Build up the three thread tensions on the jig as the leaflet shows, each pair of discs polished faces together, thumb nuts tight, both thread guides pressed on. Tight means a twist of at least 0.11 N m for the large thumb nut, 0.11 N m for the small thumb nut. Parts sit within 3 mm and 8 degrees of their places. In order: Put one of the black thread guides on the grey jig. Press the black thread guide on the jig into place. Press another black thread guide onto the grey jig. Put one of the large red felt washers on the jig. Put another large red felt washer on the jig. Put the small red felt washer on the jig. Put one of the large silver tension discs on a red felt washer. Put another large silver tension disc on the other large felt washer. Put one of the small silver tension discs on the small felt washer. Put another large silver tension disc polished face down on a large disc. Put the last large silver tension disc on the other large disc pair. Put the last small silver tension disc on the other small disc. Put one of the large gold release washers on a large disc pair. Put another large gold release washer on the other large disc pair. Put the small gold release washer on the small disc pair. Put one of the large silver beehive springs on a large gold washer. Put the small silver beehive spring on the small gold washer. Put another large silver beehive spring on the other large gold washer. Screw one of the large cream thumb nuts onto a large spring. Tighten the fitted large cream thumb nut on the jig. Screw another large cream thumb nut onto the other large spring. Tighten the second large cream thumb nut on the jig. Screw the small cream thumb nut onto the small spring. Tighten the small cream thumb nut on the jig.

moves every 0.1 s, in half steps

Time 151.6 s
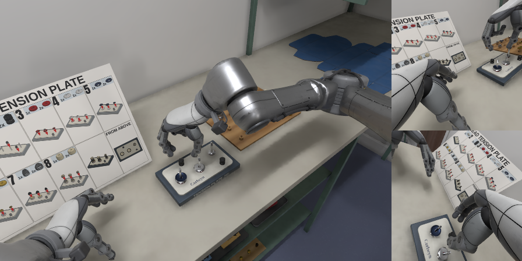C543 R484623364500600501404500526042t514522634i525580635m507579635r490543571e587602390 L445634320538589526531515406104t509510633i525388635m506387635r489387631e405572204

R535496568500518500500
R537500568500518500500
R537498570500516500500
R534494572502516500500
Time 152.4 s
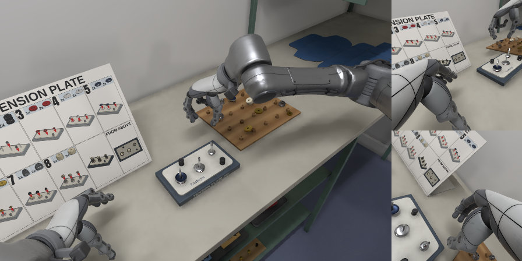C543 R498623394500600500413500548042t514522634i525580635m507579635r490543571e606597389 L445634320538589526531515406104t509510633i525388635m506387635r489387631e405572204

R535502568502516499500
R537500568500516500500
R537498570500516500500
R535498568502516500500
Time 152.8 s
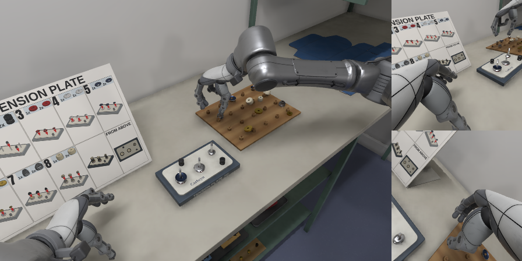C543 R504623406500600500418500557042t514522634i525580635m507579635r490543571e613594388 L445634320538589526531515406104t509510633i525388635m506387635r489387631e405572204

R533496568502516500500
R533496567502516500500
R533496569500516500500
R534498572500516498500
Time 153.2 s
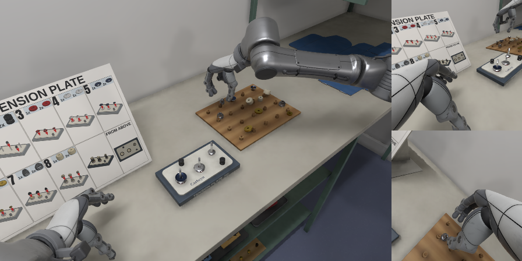C543 R512623423500600500426500567042t514522634i525580635m507579635r490543571e617592388 L446634320537589526531515406104t509510633i525388635m506387635r489387631e405572204

R534500574502516499500
R536502574502516500500
R537502570502516500500
R536502566502516500500
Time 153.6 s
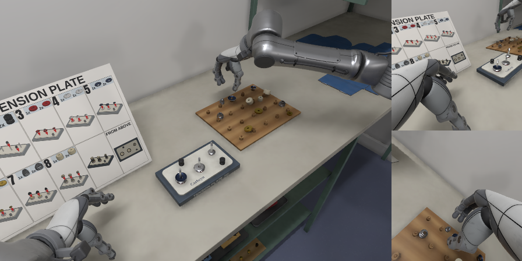C543 R519624439501600500434500575042t514522634i525580635m507579635r490543571e618591388 L446634320537589526531515406104t509510633i525388635m506387635r489387631e405572204

R531510559502514500500
R527526550502512500500
R515542530
R505550512e495520497
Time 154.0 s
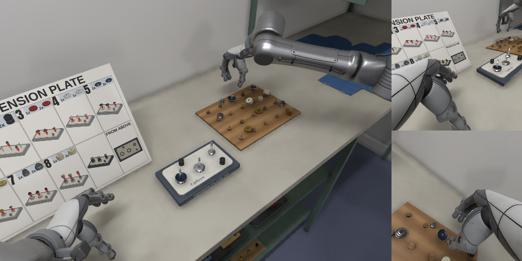C543 R524629449500600500440500580042t514522634i525580635m507579635r490543571e618593387 L446634320537589526531515406104t509510633i525388635m506387635r489387631e405572204

R500542500
R501532496
R501522496
R499516498
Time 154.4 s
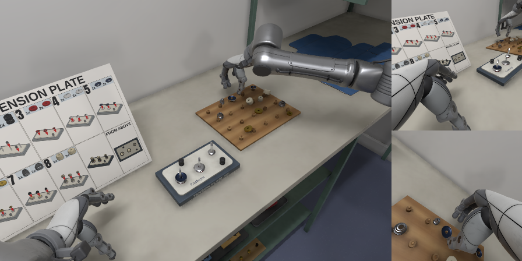C543 R524637449501600501440500580042t514522634i525580635m507579635r490543571e618596386 L446634320537589526531515406104t509510633i525388635m506387635r489387631e405572204

R500510500
R500508500
R502506499
R502506499
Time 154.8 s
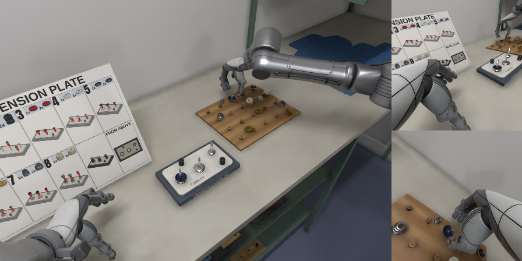C543 R524639450500600501440499580042t514522634i525580635m507579635r490543571e618597386 L446634320537589526531515406104t509510633i525388635m506387635r489387631e405572204

hold
R500500498
hold
hold
R499502496
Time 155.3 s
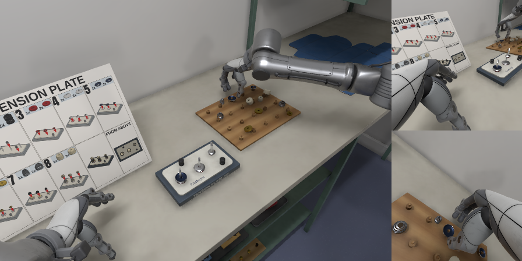C543 R524640450500600501440499580042t514522634i525580635m507579635r490543571e618597386 L446634320537589526531515406104t509510633i525388635m506387635r489387631e405572204

R499508498
R499516498
R499522498
R499522498
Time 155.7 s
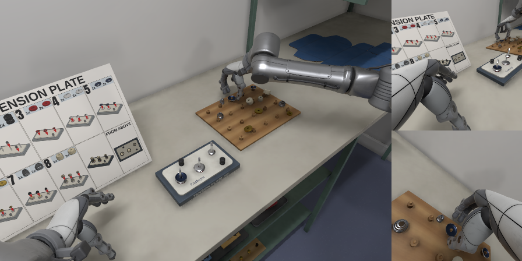C543 R524643450501600501440500580042t514522634i525580635m507579635r490543571e618599386 L446634320537589526531515406104t509510633i525388635m506387635r489387631e405572204

R500516498
R502512499
R502508499
R500504498
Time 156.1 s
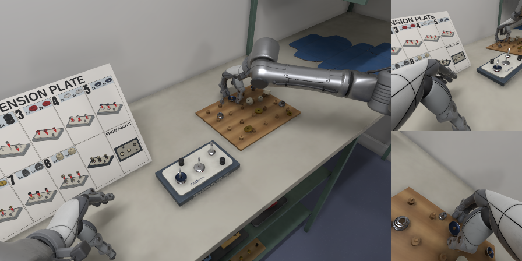C543 R524646450501600501440499580042t514522634i525580635m507579635r490543571e617601385 L446634320537589526531515406104t509510633i525388635m506387635r489387631e405572204

hold
hold
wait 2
R503498495
R504496493t500501500i500498500m500499500
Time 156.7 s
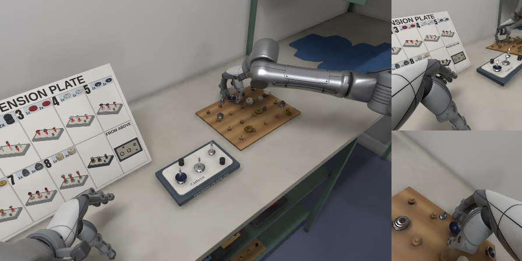C543 R524647450500600501440499580042t514522634i525580635m507579635r490543571e617601385 L446634320537589526531515406104t509510633i525388635m506387635r489387631e405572204

R503496495t501504500i500495500m500495500
hold
Rt501504500i500495500m500495500
Rt500503500i500495500m500495500
